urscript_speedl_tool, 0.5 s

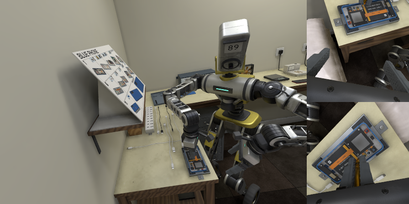R 101 551 544, 0 100 0, -45 0 -89, 9. L 245 544 476, -54 79 29, 47 0 88, 110. Base. Camera 612, -7 41 91, 99 17 0

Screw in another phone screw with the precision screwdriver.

speedl(in_tool([0.000, 0.000, 0.000, 0.01, -0.01, -2.02]), a=5) # right
rq_move(255) # right
speedl(in_tool([0.000, 0.000, 0.000, 0.00, 0.00, 0.00]), a=5) # left
rq_move(0) # left
set_base([0.000, 0.000, 0.000])
